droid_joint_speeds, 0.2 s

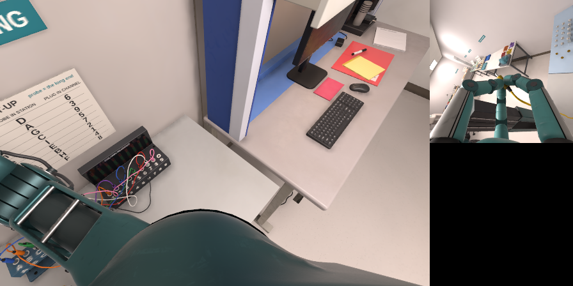R joints -54 71 87 128 -80 152, 112 406 1593, -95 15 -28, 30 10 -95, 3, tips 0 -4 146, 11 7 151, -11 7 151. Torso joints 806. Base. Camera 100 -14 1689, 55 -11 -83, -20 -98 0

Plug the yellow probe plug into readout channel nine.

[0.05, 0.39, -0.30, 0.12, 0.11, 0.03, 1.00, 0.000, 0.000, 0.000, 0.000, 0.000, 0.000, 0.000, 0.000, 0.000, 0.000, 0.000, 0.000, 0.00]
